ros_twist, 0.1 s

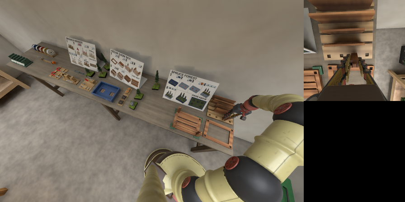R 680 -96 91, 0 0 -100, 28 -96 0, 25. Base. Camera 32 231 928, 37 30 -88, 62 -78 0

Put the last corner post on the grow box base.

twist: {linear: {x: -0.090, y: 0.107, z: 0.088}, angular: {x: 0.00, y: 0.00, z: 0.00}}
gripper: {position: 0.000}
cmd_vel: {linear: {x: 0.000, y: 0.000}, angular: {z: 0.00}}
